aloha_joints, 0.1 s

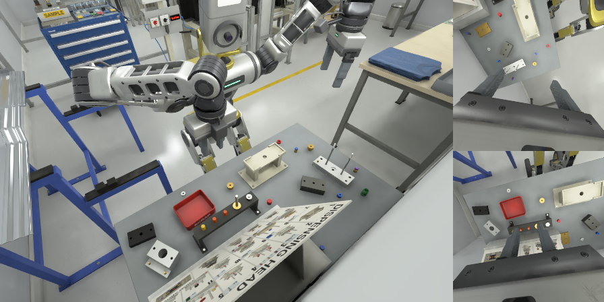R joints 147 47 -123 98 -48 103 -137, 368 -250 311, -13 0 -99, 0 100 0, 36. L joints 152 28 -124 81 -35 100 -81, 396 156 389, -3 -6 -100, -83 56 -1, 96. Torso joints 338. Base. Camera 722 -428 714, -58 36 -73, 57 82 -5
[2.657, 0.486, -2.167, 1.422, -0.613, 1.749, -1.419, 0.87, 2.570, 0.827, -2.143, 1.713, -0.835, 1.806, -2.383, 0.33, 0.338, 0.000, 0.000, 0.000]

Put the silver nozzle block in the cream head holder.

[2.545, 0.549, -2.156, 1.456, -0.661, 1.660, -1.311, 0.87, 2.489, 0.877, -2.197, 1.703, -0.919, 1.762, -2.458, 0.33, 0.339, 0.000, 0.000, 0.000]
